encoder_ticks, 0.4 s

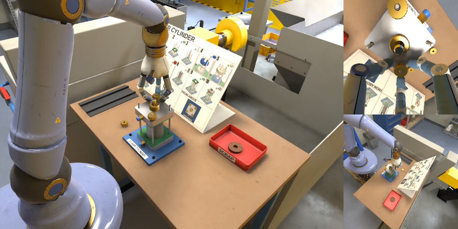R joints -3 14 11 104 -3 63 -81, 470 91 163, 0 0 -100, -11 99 0, 35, tips 0 -25 147, 22 12 147, -22 13 147. Torso joints 503. Base. Camera 1 -407 646, 57 52 -64, 69 -72 3
2014,2210,2176,3226,2012,2760,1125,35,0,-25,147,22,12,147,-22,13,147,503,0,0,2048

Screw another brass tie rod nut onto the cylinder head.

2057,2212,2227,3225,1998,2762,774,35,0,-25,147,22,12,147,-22,13,147,503,0,0,2048
